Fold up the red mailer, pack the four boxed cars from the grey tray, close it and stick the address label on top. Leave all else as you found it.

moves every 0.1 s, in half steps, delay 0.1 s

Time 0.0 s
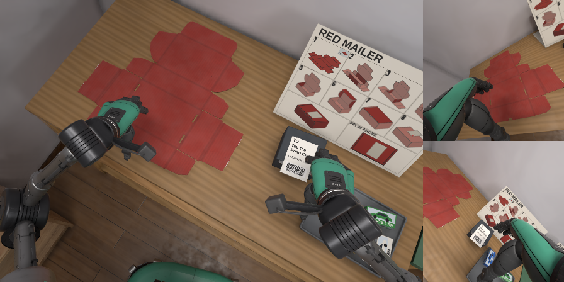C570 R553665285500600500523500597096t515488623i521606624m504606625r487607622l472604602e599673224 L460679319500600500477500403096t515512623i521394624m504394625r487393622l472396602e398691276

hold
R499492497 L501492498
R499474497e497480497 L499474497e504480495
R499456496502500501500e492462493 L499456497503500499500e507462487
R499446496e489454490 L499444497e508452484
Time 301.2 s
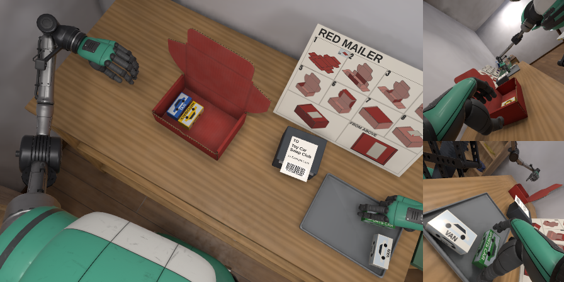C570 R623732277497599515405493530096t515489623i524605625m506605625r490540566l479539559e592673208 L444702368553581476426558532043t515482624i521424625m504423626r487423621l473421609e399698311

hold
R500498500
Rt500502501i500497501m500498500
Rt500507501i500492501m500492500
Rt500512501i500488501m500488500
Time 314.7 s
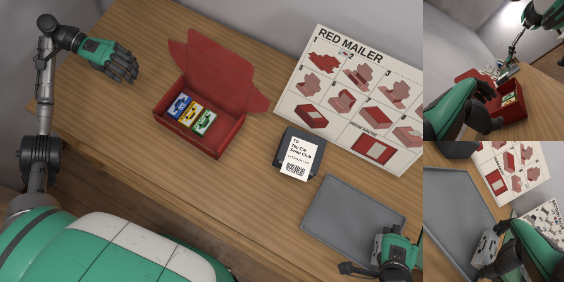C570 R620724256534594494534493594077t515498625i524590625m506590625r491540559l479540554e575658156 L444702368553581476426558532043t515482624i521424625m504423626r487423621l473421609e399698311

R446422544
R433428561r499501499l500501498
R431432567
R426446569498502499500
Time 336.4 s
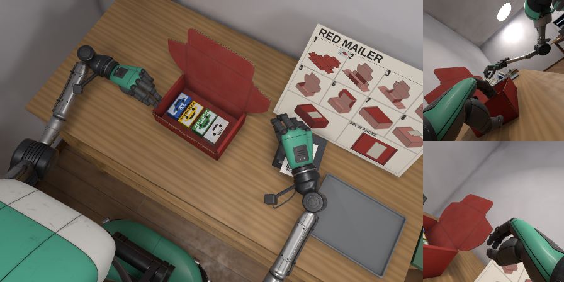C570 R550702338478555580485417553004t515538625i524556625m506556625r490540566l478539560e526719223 L459724361564568465441573534045t515479624i524420625m506418625r490459564l478461558e385717314

R468500582498500499500
R440500538 Lr500500499l500500499
R431500490 L503514497
R425502460
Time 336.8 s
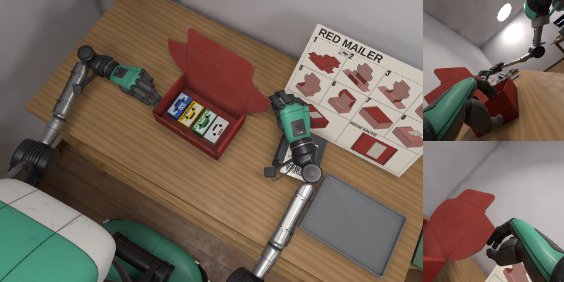C570 R542702349477556580485417554004t515538625i524556625m506556625r490540566l478539560e524719227 L459724361564568465441573534044t515478623i524420626m507417625r490459562l479460557e385717314

R421500459i500499501
R419498477
R418498498
R427500527
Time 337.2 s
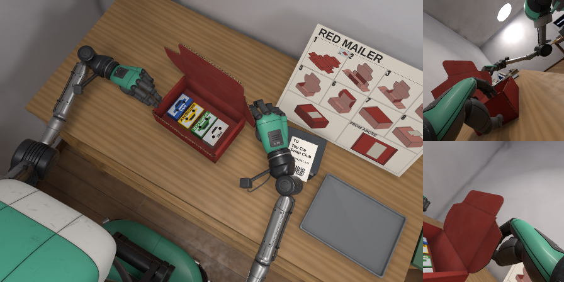C570 R529701343478556580485417554003t514537625i523554626m506556625r490540566l478539560e521723219 L459724361564568465441573534044t515478623i524420625m506418625r490459562l478460556e385717314

R434506553 Lm500505500
R450510575t502501499i502506501
R468508582t506500500 Lt500505501i500501500m500504501r500501503l501501503
R482510579t509500500i500501500
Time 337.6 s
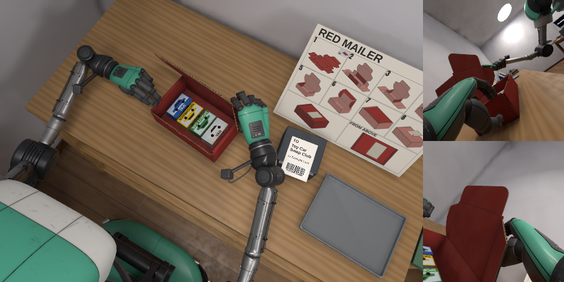C570 R521700355477556580484417554003t509539623i524556625m506556625r490540566l478539560e519722228 L459724362565568465441574534041t515479624i524424625m506422623r490460563l479461557e385717314

R489512566t509499501 Lt500504501m500503503r500500502l500500502
R491512543t509500501 Lt500501500r500499501
Li500500501
Rt507500501 Lr500500501
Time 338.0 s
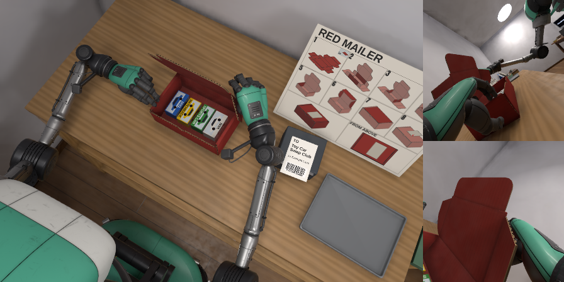C570 R521701363476556579484417554003t514538624i524556626m506556625r490540566l478539560e519720236 L459724362565568465441574534044t515483624i524423625m507423625r490460565l478461559e385717314

hold
hold
Rt505499500 Lm499502502
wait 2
R499510502
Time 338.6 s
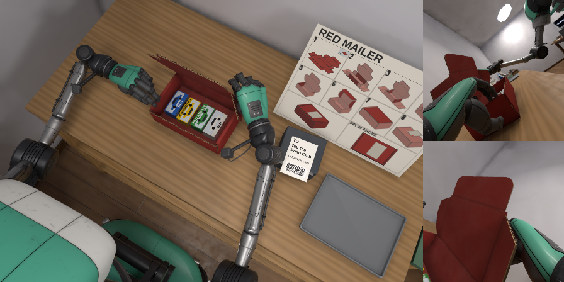C570 R521700363476556579484417554003t515538624i524556626m506556625r490540566l478539560e519720236 L459724362565568465441574534044t515483624i524423626m506424625r490460566l478461559e385717314

R512510496
R525510490
R535506485 Li499503500
R544502478t501501500
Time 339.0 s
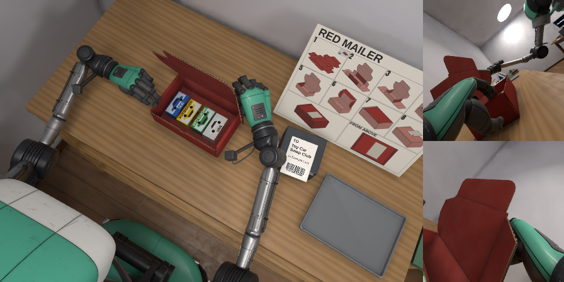C570 R525702360477556579484417554004t519537625i524556626m506556625r490540566l478539560e520720234 L459724361565568465441573534047t515483624i524420626m506420627r490460566l478461559e385718314

R552500474t499501500 Li499506499
R556500467t498501500 Li499508499m500508499
R560502464t497500500
R558502461t497500500 Li500509499m500509498
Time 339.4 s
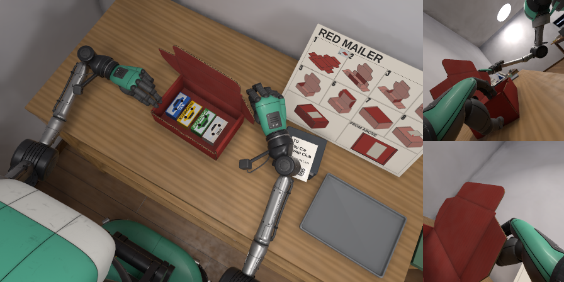C570 R537701352478556580485417554003t517538624i524556626m506556625r490540566l478539560e522720230 L459724361564568465441573534047t515483624i524420626m506420627r490460566l478461559e385718314

R551502465 Li500510499m500509498
R533502478t498500500 Lm500510498
Li499510499
Li499511499m499510498
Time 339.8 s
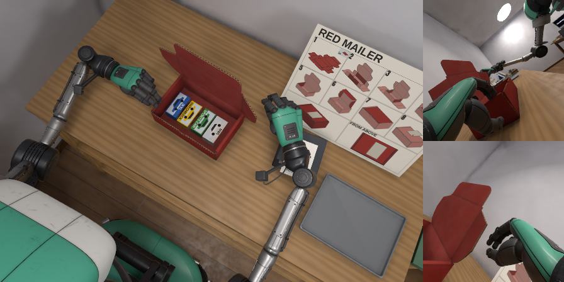C570 R543702348478556580485417554003t515538624i524556626m506556625r490540566l478539560e524719227 L460724361564568465441573534046t515483624i524421625m507421626r490460566l478461559e385718314

hold
Li499511499m499511498
Li499512498
R501502503
R501504503
Li499512499m500511498
